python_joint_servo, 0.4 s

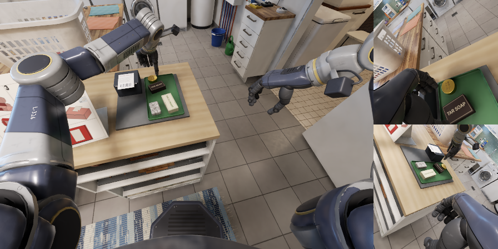R joints 66 77 -47 112 97 -98 -5, 399 -231 1112, 0 0 -100, 67 75 0, 42, tips 15 19 124, 21 76 125, 4 75 125, -13 75 121, -27 78 109. L joints 14 97 -89 48 61 -79 66, 708 157 1044, 0 0 -100, -86 -50 0, 65, tips 15 -6 124, 21 -87 125, 4 -87 125, -12 -88 121, -27 -89 109. Torso joints 569. Base. Head 0 54. Camera 107 -2 1423, 58 0 -81, 0 -100 0
right.servo_j([1.156, 1.339, -0.821, 1.949, 1.688, -1.704, -0.089])
right.gripper.move(0.042)
right.move_thumb(0.015, 0.019, 0.124)
right.move_index(0.021, 0.076, 0.125)
right.move_middle(0.004, 0.075, 0.125)
right.move_ring(-0.013, 0.075, 0.121)
right.move_little(-0.027, 0.078, 0.109)
left.servo_j([0.238, 1.691, -1.560, 0.839, 1.066, -1.386, 1.160])
left.gripper.move(0.065)
left.move_thumb(0.015, -0.006, 0.124)
left.move_index(0.021, -0.087, 0.125)
left.move_middle(0.004, -0.087, 0.125)
left.move_ring(-0.012, -0.088, 0.121)
left.move_little(-0.027, -0.089, 0.109)
torso.move(0.569)
base.move(0.000, 0.000, 0.000)
head.move(-0.001, 0.947)

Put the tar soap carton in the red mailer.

right.servo_j([1.158, 1.338, -0.820, 1.950, 1.690, -1.705, -0.090])
right.move_index(0.021, 0.075, 0.125)
left.servo_j([0.226, 1.617, -1.628, 0.829, 1.039, -1.308, 1.233])
left.move_thumb(0.015, -0.007, 0.124)
left.move_little(-0.027, -0.090, 0.109)
